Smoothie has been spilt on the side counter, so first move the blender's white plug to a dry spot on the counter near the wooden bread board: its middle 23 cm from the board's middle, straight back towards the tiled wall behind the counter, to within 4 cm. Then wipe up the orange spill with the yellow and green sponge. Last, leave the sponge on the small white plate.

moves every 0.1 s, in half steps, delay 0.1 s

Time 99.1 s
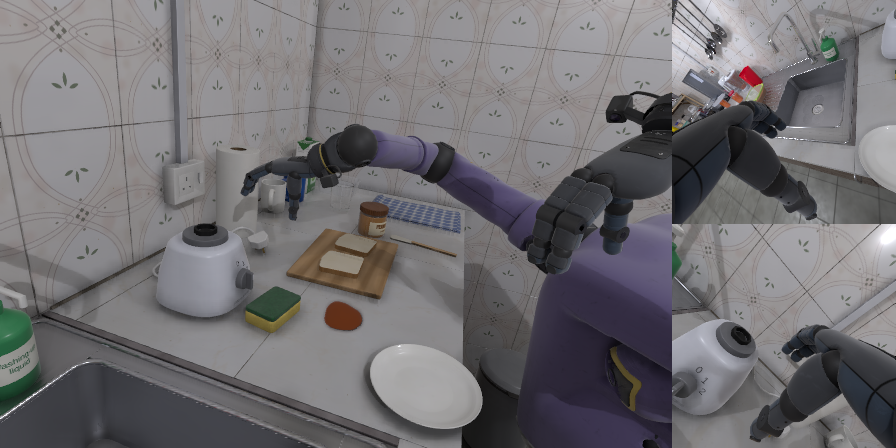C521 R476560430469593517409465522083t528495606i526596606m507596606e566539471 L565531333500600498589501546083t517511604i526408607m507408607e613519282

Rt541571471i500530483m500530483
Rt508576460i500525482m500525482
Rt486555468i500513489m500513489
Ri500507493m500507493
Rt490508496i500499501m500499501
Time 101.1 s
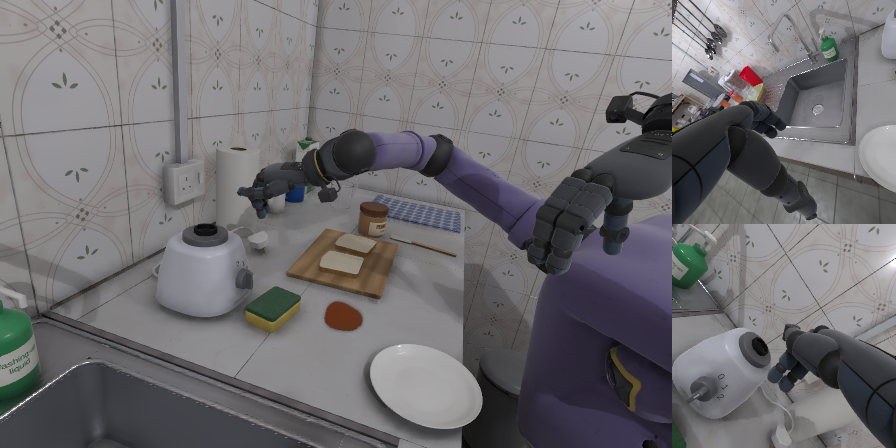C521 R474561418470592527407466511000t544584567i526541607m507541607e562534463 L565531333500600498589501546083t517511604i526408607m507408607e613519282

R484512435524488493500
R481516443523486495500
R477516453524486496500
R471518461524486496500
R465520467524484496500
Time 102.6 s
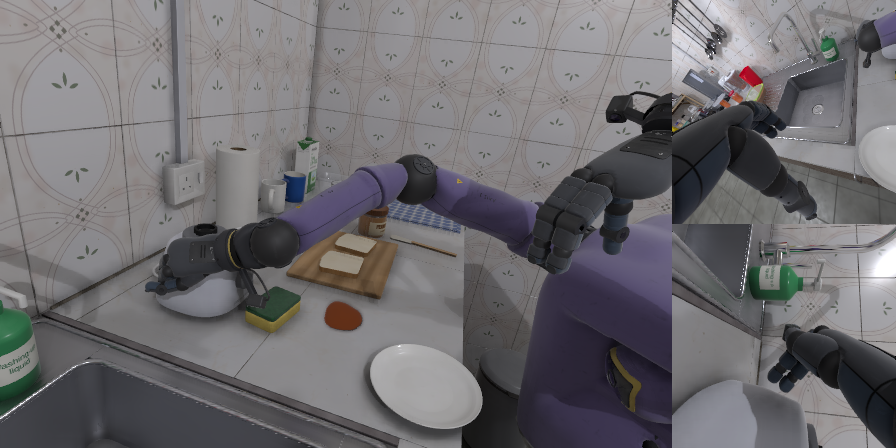C521 R441587394451561562414479453000t544584567i526541607m507541607e542541421 L565531333500600498589501546083t517511604i526408607m507408607e613519282

R469514511508494506500e489554488
R477512514507496504500e493540487
R488506508e495526489
hold
hold
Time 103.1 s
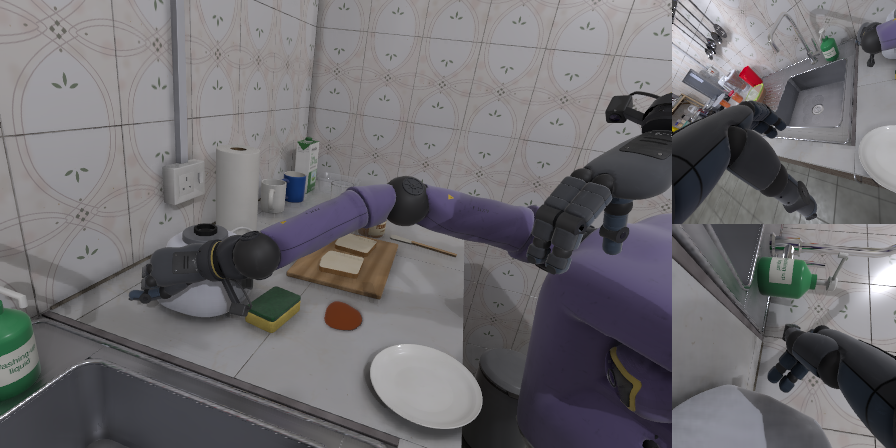C521 R435590396447557563417479449000t544584567i526541607m507541607e541549420 L565531333500600498589501546083t517511604i526408607m507408607e613519282

hold
R503496500
hold
R506498503
R507498507
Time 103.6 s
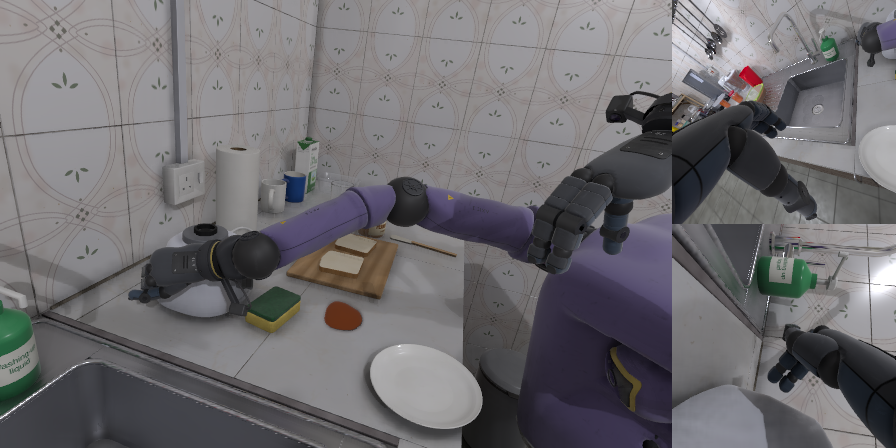C521 R435590396447557563417479449000t544584567i526541607m507541607e541549420 L565531333500600498589501546083t517511604i526408607m507408607e613519282

R507498510
R507500510
R507498507
R507496507501500501500
R507494510
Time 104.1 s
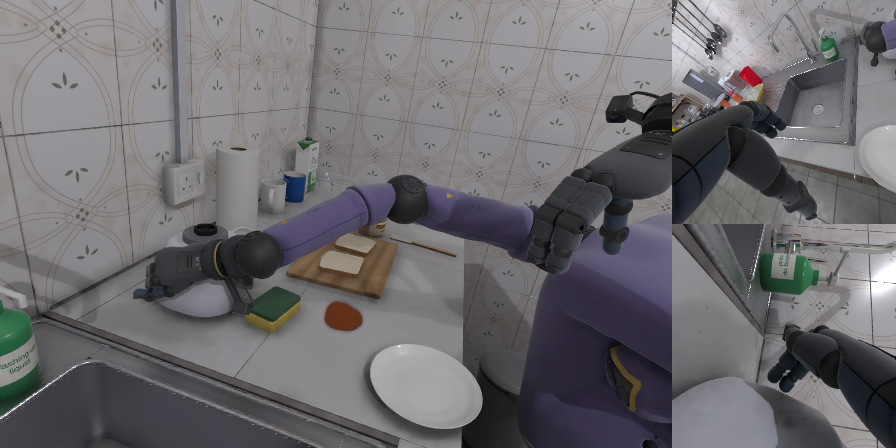C521 R435591399447556563417479449000t544584567i526541607m507541607e541549423 L565531333500600498589501546083t517511604i526408607m507408607e613519282

R505494511
R505496511m500500499
R505498514i500499499m500499499
R505496517i500499499
R505496520
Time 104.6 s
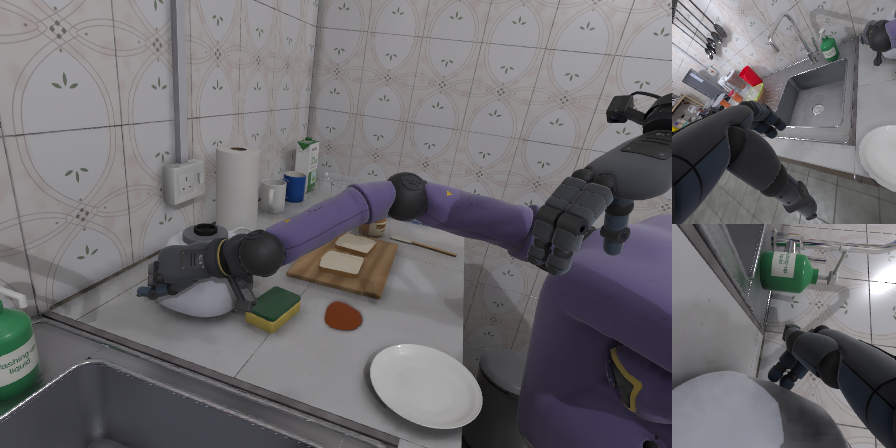C521 R436590401446556563417478448000t544584567i526543608m507543608e541548425 L565531333500600498589501546083t517511604i526408607m507408607e613519282

R504498521m500497498
R504498521m500496498
R504496521m500495498
R507496521
R505498520
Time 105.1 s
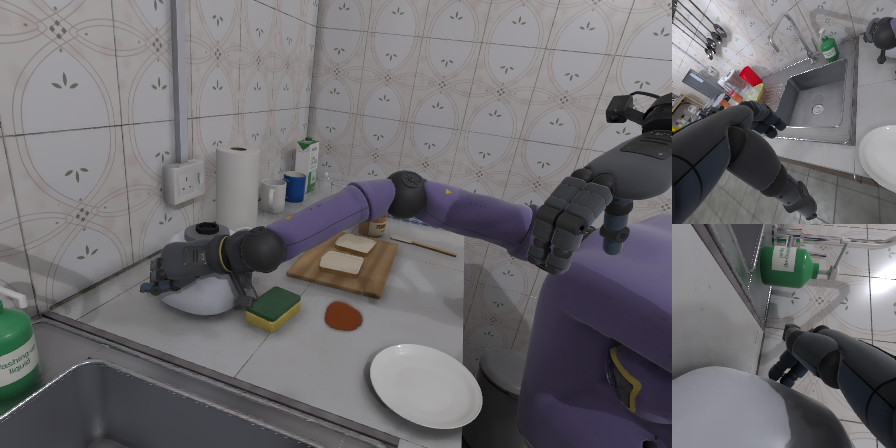C521 R436590403446556563417478448000t544584567i526545608m507545608e542548427 L565531333500600498589501546083t517511604i526408607m507408607e613519282

R505498520m500493497
hold
Rm500492496
Rm500491496
hold
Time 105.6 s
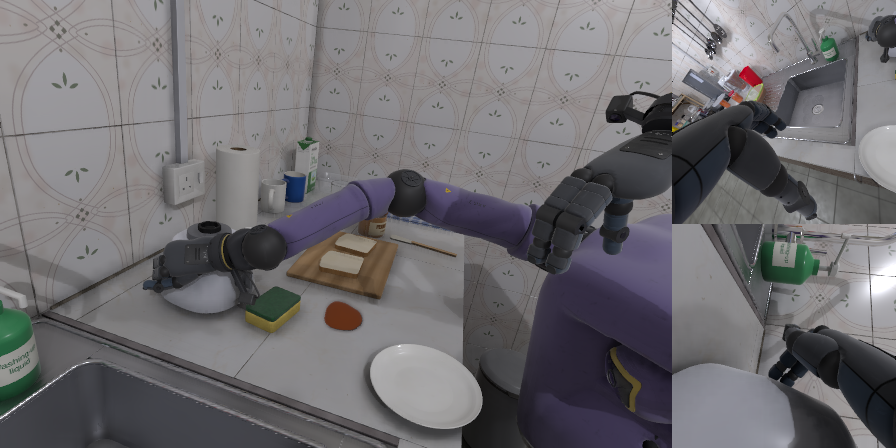C521 R436590405446556563417478448000t544584567i526545608m507545608e542548429 L565531333500600498589501546083t517511604i526408607m507408607e613519282

Rm500490495
R504496513500504500500
R504496518500506500500m500489495
R505498520500508500500m500489495
R507498519500508500500m500489494
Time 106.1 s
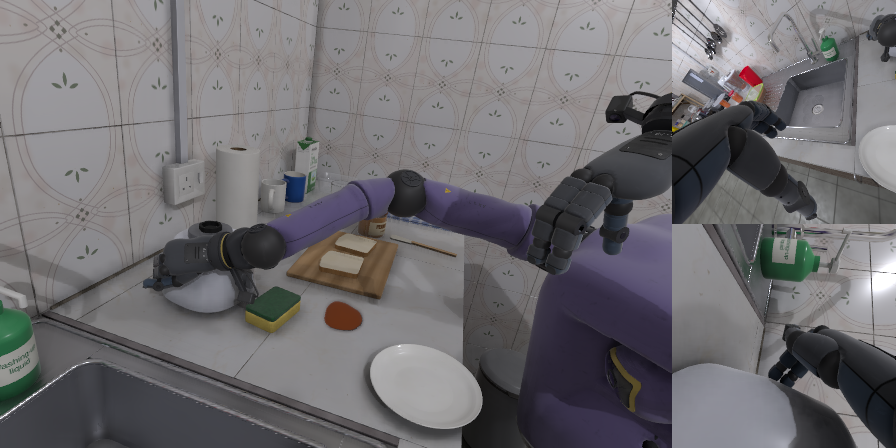C521 R436590407448556564416478450000t544584567i526543608m507544608e542548429 L565531333500600498589501546083t517511604i526408607m507408607e613519282

R505498517500508500500m500488494
R507496519500508500500m500488494
R507496519500508500500m500488494
R507496519501510501500m500488494
R507498519501510501500m500488493
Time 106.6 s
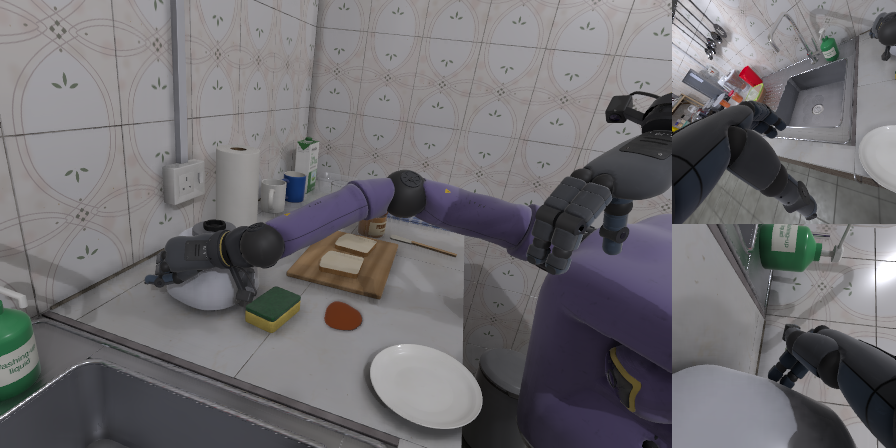C521 R436590410451556567413478455000t544584567i526542607m507542607e542548428 L565531333500600498589501546083t517511604i526408607m507408607e613519282

R507498519500508500500m500488493
R505498520500508500500m500488493
R504498518501508499500
R505498514m500488494
hold
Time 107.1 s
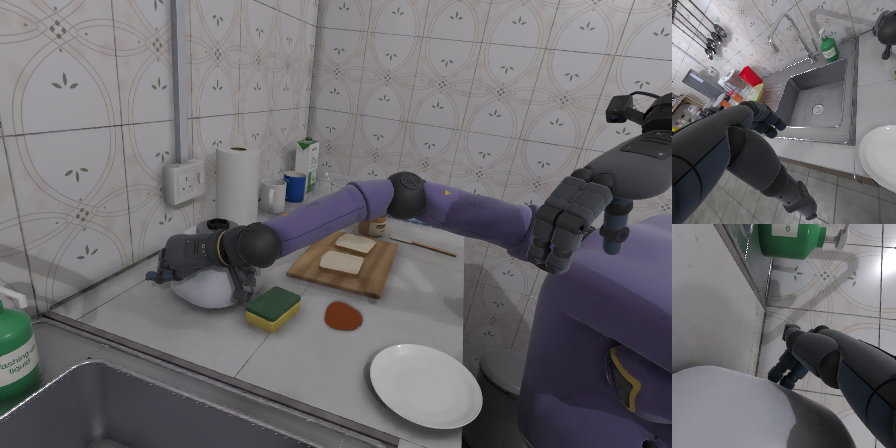C521 R436590412455556569411479459000t544584567i526540606m507540606e542548428 L565531333500600498589501546083t517511604i526408607m507408607e613519282

hold
hold
R503490497
R500482492499502501500
R499472484497502500500
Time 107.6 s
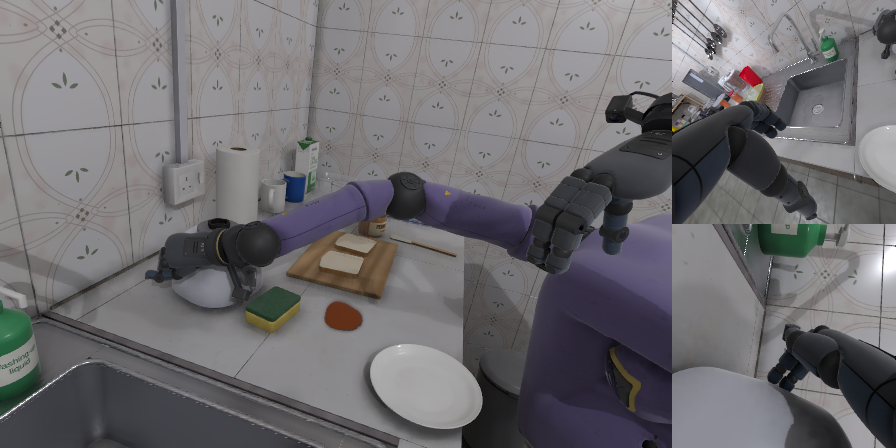C521 R435589412455556569411478460000t544584567i526537605m507537605e541548426 L565530333500600498589501546083t517511604i526408607m507408607e613519282

R500462483496502498500
R506446489492504500500m500501501 L501498499
R513434502487506498500m500504502
R521428513486506500500m500505502
R526432519486506500500
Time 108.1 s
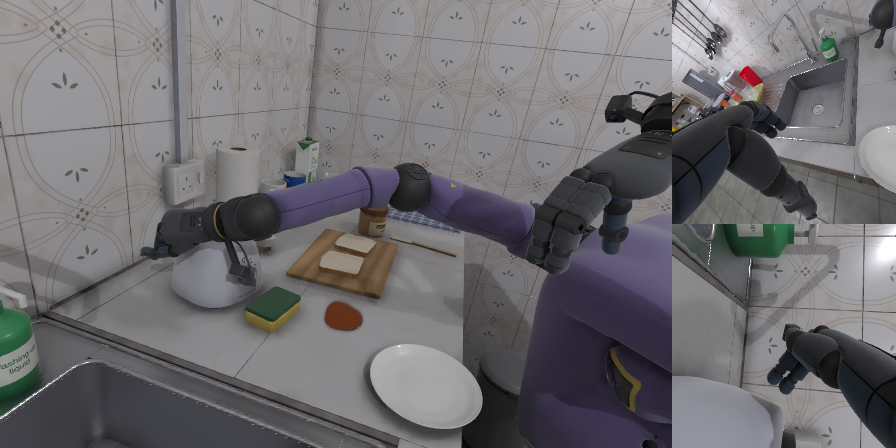C521 R436577410458562566409477465000t544584567i526539606m507539606e542544426 L565530333500600498589501546083t517511604i526408607m507408607e613519282

R529446522486508497500
R531458523487510495500
R533468532489510494500
R536472543487510493500
R538476552487510493500
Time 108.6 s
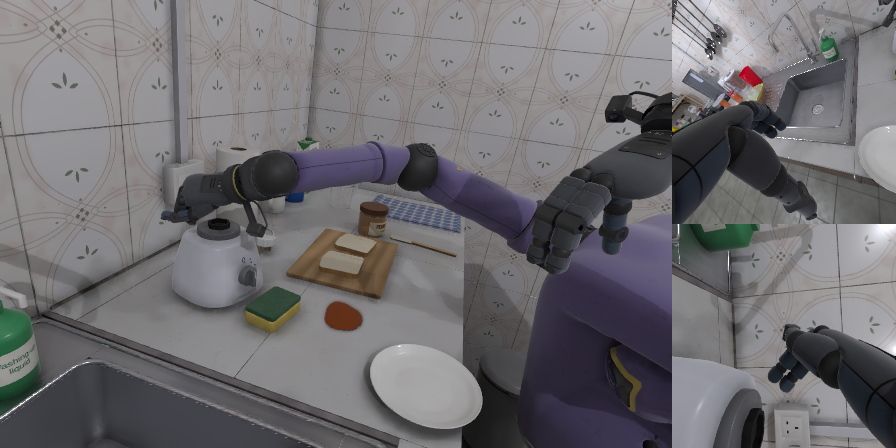C521 R445565419467572561406477477000t544584567i526541606m507541606e547535438 L565531333500600498589501546083t517511604i526408607m507408607e613519282

R540480556487512493500
R537482559489512494500
R535484560490510493500
R534488559489512491500
R533492554487512493500e513512534
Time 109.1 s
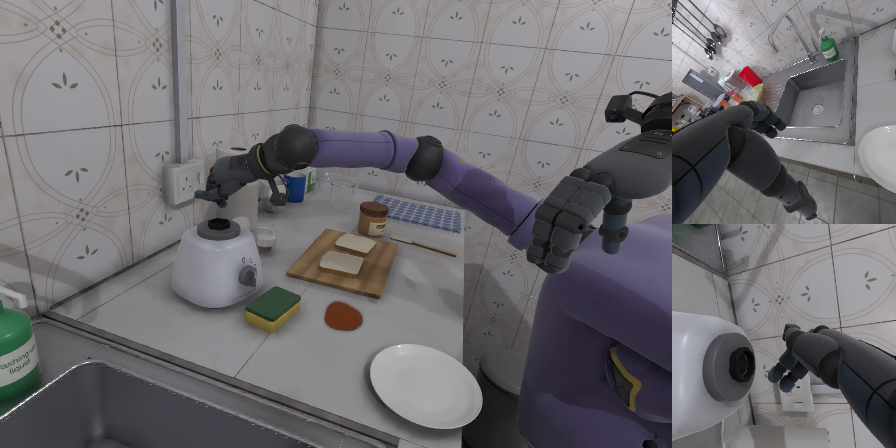C521 R454562435478581555402481489000t544584567i526541606m507541606e554534452 L565530334500600498589501546083t517511604i526408607m507408607e613519282

R531498556486514494500 L503498497
R530506560486516494500
R531510559486514494500
R530514557487514493500
R527518560487516493500
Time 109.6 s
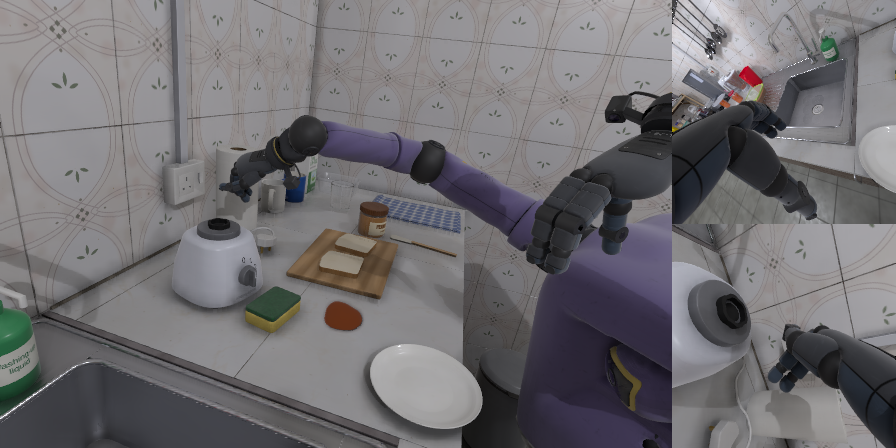C521 R462565451490588546401487504000t544584567i526541606m507541606e559538462 L565531333500600498589501546083t517511604i526408607m507408607e613519282

R527520560486516494500
R524522557485514493500
R523524553486514494500
R519526546489514494500
R513530540489514494500
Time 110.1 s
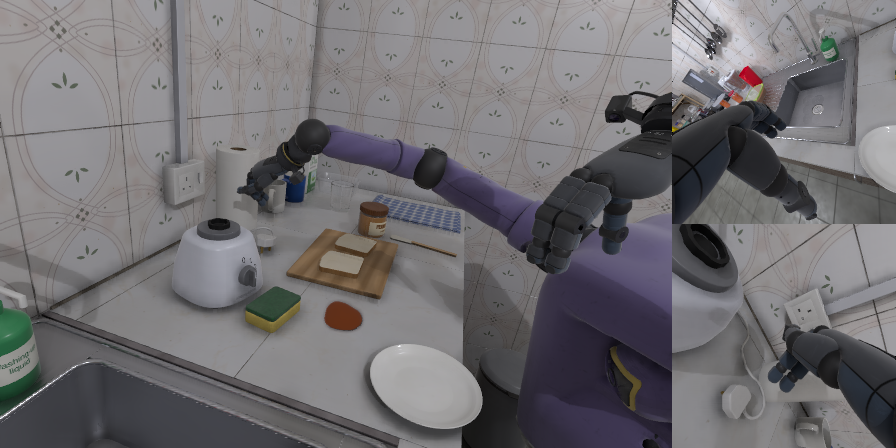C521 R468573466502594534402495519000t544584567i526541606m507541606e563543469 L565531333500600498589501546083t517511604i526408607m507408607e613519282

R509536536489512497500
R509544533490510498500
R508546528493510498500
R505542523496508498500
R504534516497506500500
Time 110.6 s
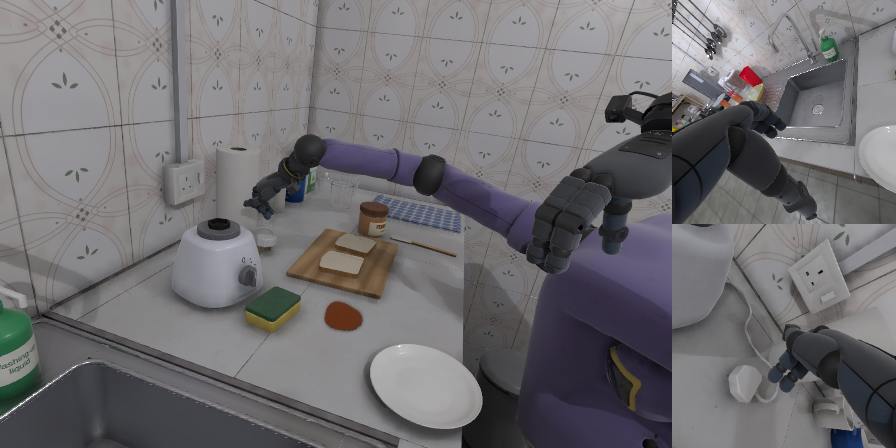C521 R469585475507596526404499529000t544584567i526541606m507541606e564548471 L565531333500600498589501546083t517511604i526408607m507408607e613519282

R504522507497504500500
R504510502
hold
hold
hold
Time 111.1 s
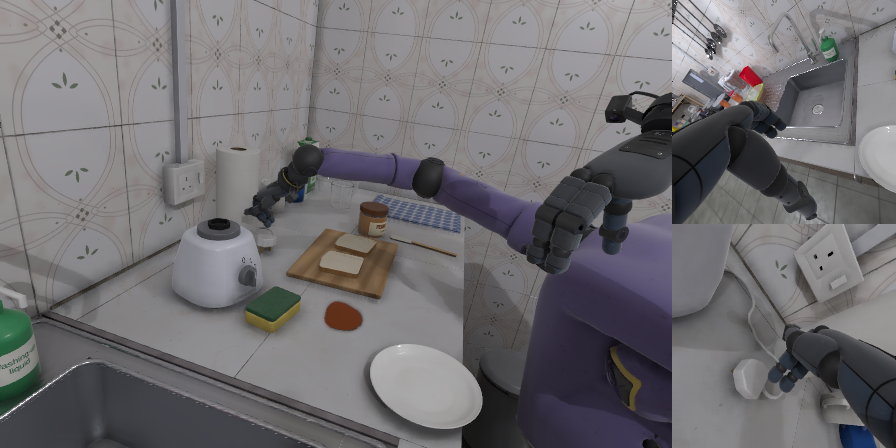C521 R470589476508597525405500531000t544584567i526541606m507541606e564549472 L565531333500600498589501546083t517511604i526408607m507408607e613519282

Rt504497503i500503501m500503501
Rt514479517i500515504m500515504
Rt508447535i500530504m500529504
Rt479420536i500543500m500543500
Rt464430523
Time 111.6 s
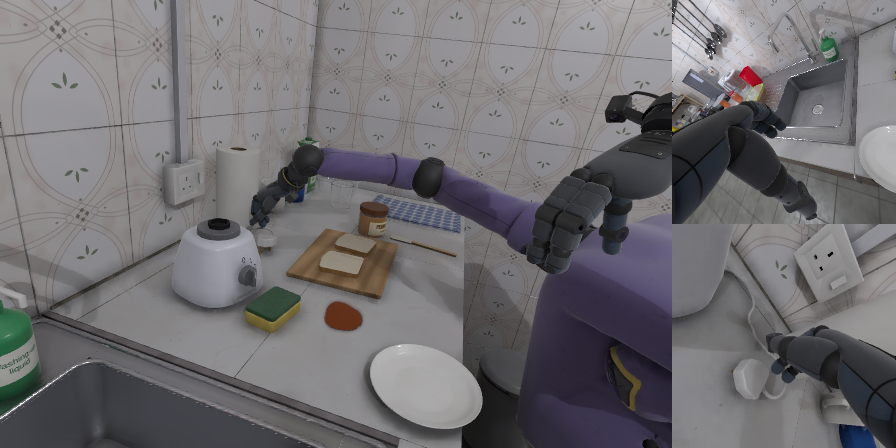C521 R470589476508597525405500531014t554539600i526569611m507569611e564549472 L565531333500600498589501546083t517511604i526408607m507408607e613519282

Rt464451505i500523496
Rt483475497m500510497
Rt491488497
Ri500503499
R503498500t497505501i500490500m500490500
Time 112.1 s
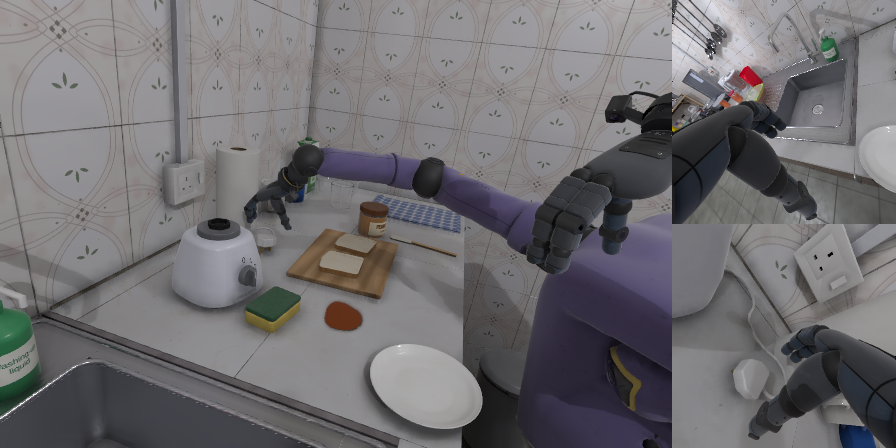C521 R469589476508597525405500531083t518490605i526592607m507592607e564549472 L565531333500600498589501546083t517511604i526408607m507408607e613519282

R503502500t499509501
R501508499t499505502i500496500m500498500
R500514497t499504500i500498499m500498499
R500518497500498500500t500504501i500498500m500499500
R500522500t500512501i500492500m500496500
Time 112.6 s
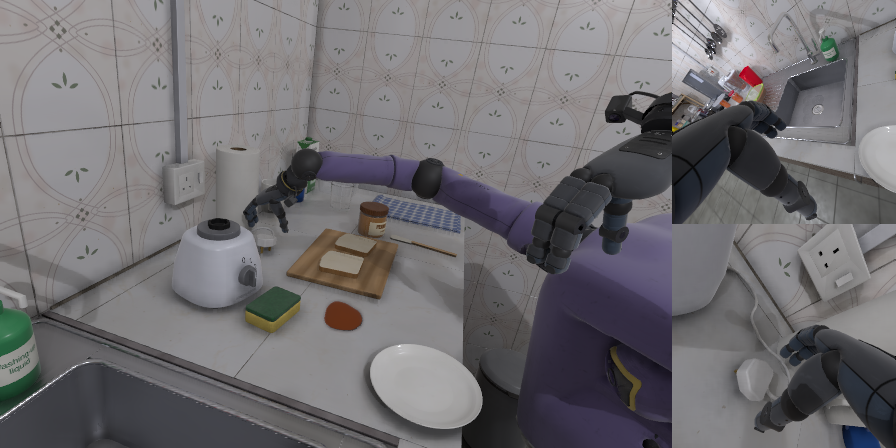C521 R469592476508597525405500530070t517498606i526583607m507583607e564549471 L565531333500600498589501546083t517511604i526408607m507408607e613519282

R501524501t500501500i500498500m500499500
R501526499t500505500i500495500m500498500
R504526499t500497500i500499500
R504522499t500504500i500494500m500497500
R504516499t500496499i500502500m500502500
